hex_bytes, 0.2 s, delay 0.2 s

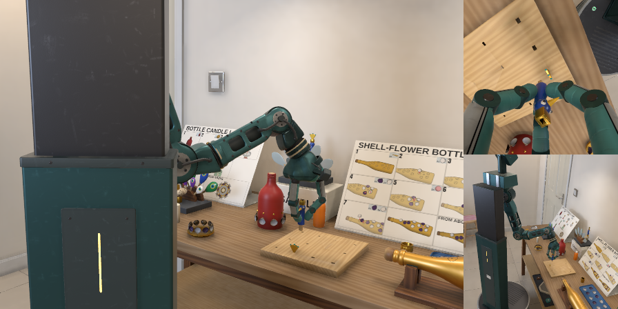R 181 307 990, 1 100 0, -99 1 11, 11, tips 0 -14 152, 14 8 152, -10 6 153. Base. Camera 424, 0 16 99, 100 -2 0

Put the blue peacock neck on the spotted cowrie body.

66D9CA7988057F580EFFF800800800800800800800800800800800800
